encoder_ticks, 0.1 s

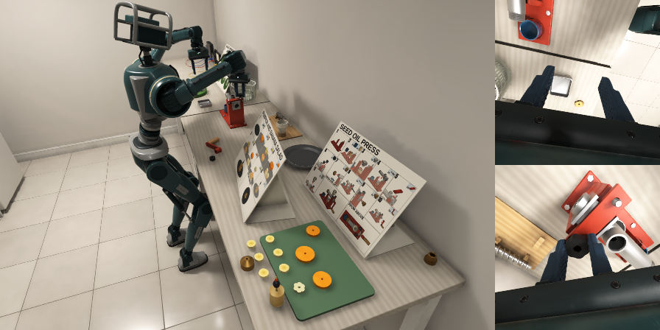R joints 113 14 -110 84 -66 79 -160, 482 -30 181, 0 0 -100, -69 72 0, 28. L joints 119 51 -88 119 118 -102 -30, 345 186 289, 0 0 -100, -98 20 0, 62. Torso joints 398. Base. Camera -256 -1481 785, 38 74 -55, 87 -49 -5
3333,2210,797,3004,1297,2952,229,28,3406,2626,1041,3401,3394,890,1705,62,398,0,0,2048

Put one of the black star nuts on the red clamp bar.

3332,2210,796,3005,1296,2951,229,22,3406,2626,1041,3401,3394,890,1705,62,398,0,0,2048
